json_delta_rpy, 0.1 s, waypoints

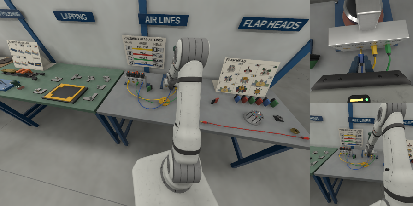R 659 -193 68, 43 -22 -88, -45 -90 1, 16. Base. Head -15 48. Camera 1 130 665, 65 -17 -74, -25 -97 0

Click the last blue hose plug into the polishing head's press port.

{"arm": {"position": {"x": 2.1, "y": -0.8, "z": -9.3}, "rotation": {"roll": 0.2, "pitch": -0.1, "yaw": 0.3}, "grip": 0.00}, "base": {"forward": -0.9, "left": 0.0, "turn_left": 0.0}}
